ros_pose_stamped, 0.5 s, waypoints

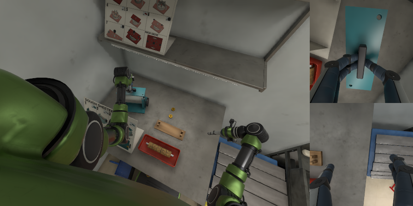R 518 -239 1029, 17 0 -98, 17 -98 3, 126, tips 0 -75 146, 12 74 147, -12 74 147. L 567 461 1074, -4 -2 -100, 95 31 -4, 10, tips 0 14 145, 12 -13 147, -12 -13 146. Base. Head 26 57. Camera 98 32 1834, 48 23 -84, 44 -90 0
right_pose: {position: {x: 0.5181, y: -0.2388, z: 1.0294}, orientation: {x: 0.992, y: 0.087, z: 0.087, w: 0.008}}
right_gripper: {position: 0.1261}
right_thumb: {thumb_x: 0.0000, thumb_y: -0.0749, thumb_z: 0.1456}
right_index: {index_x: 0.0115, index_y: 0.0736, index_z: 0.1467}
right_middle: {middle_x: -0.0115, middle_y: 0.0736, middle_z: 0.1467}
left_pose: {position: {x: 0.5666, y: 0.4605, z: 1.0737}, orientation: {x: -0.587, y: -0.809, z: 0.017, w: 0.009}}
left_gripper: {position: 0.0097}
left_thumb: {thumb_x: 0.0000, thumb_y: 0.0136, thumb_z: 0.1445}
left_index: {index_x: 0.0115, index_y: -0.0133, index_z: 0.1465}
left_middle: {middle_x: -0.0115, middle_y: -0.0131, middle_z: 0.1464}
base: {forward: 0.0000, left: 0.0000, turn_left: 0.000}
head: {pan: 0.451, tilt: 0.999}

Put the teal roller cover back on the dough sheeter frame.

right_pose: {position: {x: 0.5177, y: -0.2396, z: 1.0294}, orientation: {x: 0.992, y: 0.087, z: 0.088, w: 0.007}}
left_pose: {position: {x: 0.5640, y: 0.4659, z: 1.0537}, orientation: {x: -0.583, y: -0.812, z: 0.015, w: 0.013}}
left_gripper: {position: 0.0000}
left_thumb: {thumb_x: 0.0000, thumb_y: -0.0096, thumb_z: 0.1333}
left_index: {index_x: 0.0115, index_y: 0.0086, index_z: 0.1365}
left_middle: {middle_x: -0.0115, middle_y: 0.0087, middle_z: 0.1364}
base: {forward: -0.0008, left: -0.0007, turn_left: 0.000}
head: {pan: 0.448, tilt: 0.999}
